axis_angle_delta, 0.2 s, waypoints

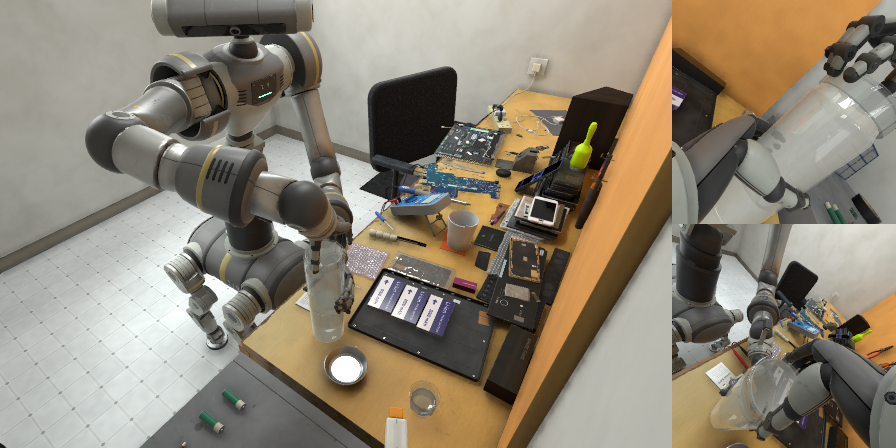R 593 -260 239, -2 -1 -100, -21 98 -1, 74, tips 10 -7 104, 18 81 106, 1 79 106, -11 75 102, -23 77 91. L 595 -271 130, 6 -100 0, -100 -6 0, 66, tips 12 2 104, 17 -78 106, 4 -75 106, -10 -77 103, -24 -89 85. Camera 957 -699 744, -48 63 -61, 80 60 -2

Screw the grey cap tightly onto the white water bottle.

right position: 0.2 0.0 -0.2; rotation: -0.02 -0.27 -0.96 1.3; gripper: 6.0; thumb: 0.4 1.1 0.1; index: -0.1 -0.6 0.1; middle: 0.0 -0.5 0.0; ring: 0.0 0.0 0.0; little: 0.0 0.0 0.0
left position: 0.1 -0.1 0.0; rotation: 0.09 0.10 0.99 1.6; gripper: 5.1; thumb: 0.1 -4.5 -0.4; index: -0.1 2.0 0.0; middle: 0.0 2.3 -0.6; ring: 0.0 0.7 0.0
